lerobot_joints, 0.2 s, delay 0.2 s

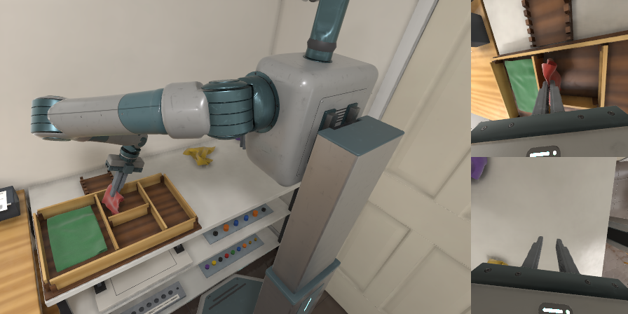R joints 57 43 -78 82 81 -81 -34, 571 -300 108, -22 13 -97, -91 33 25, 34. L joints 73 45 -114 98 58 -78 -114, 542 395 95, 0 41 -91, -1 -91 -41, 5. Torso joints 929. Base. Camera -319 550 855, 62 -56 -56, -60 -79 12
{"right_j1.pos": 56.5, "right_j2.pos": 43.3, "right_j3.pos": -77.7, "right_j4.pos": 81.7, "right_j5.pos": 81.5, "right_j6.pos": -81.3, "right_j7.pos": -34.2, "right_grip.pos": 26, "left_j1.pos": 72.8, "left_j2.pos": 44.6, "left_j3.pos": -113.8, "left_j4.pos": 97.7, "left_j5.pos": 58.4, "left_j6.pos": -78.5, "left_j7.pos": -114.2, "left_grip.pos": 4, "t1.pos": 929.2, "forward.pos": 0.0, "left.pos": 0.0, "turn_left.pos": 0.0}

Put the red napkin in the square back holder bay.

{"right_j1.pos": 56.5, "right_j2.pos": 43.4, "right_j3.pos": -77.7, "right_j4.pos": 81.7, "right_j5.pos": 81.5, "right_j6.pos": -81.3, "right_j7.pos": -34.2, "right_grip.pos": 26, "left_j1.pos": 71.3, "left_j2.pos": 42.2, "left_j3.pos": -113.5, "left_j4.pos": 96.6, "left_j5.pos": 58.1, "left_j6.pos": -78.4, "left_j7.pos": -112.5, "left_grip.pos": 0, "t1.pos": 929.2, "forward.pos": 0.0, "left.pos": 0.1, "turn_left.pos": 0.0}
